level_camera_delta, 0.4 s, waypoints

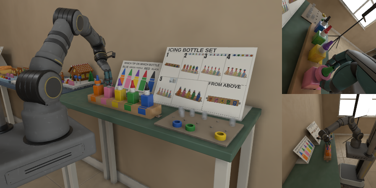R -172 218 975, 0 100 0, 36 0 -93, 22, tips 9 21 104, 20 59 105, 5 53 104. Base. Camera 329, -1 28 96, 100 4 0

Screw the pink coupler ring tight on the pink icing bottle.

R501501500500511500484t511514496i498490498m500495498 B500500500
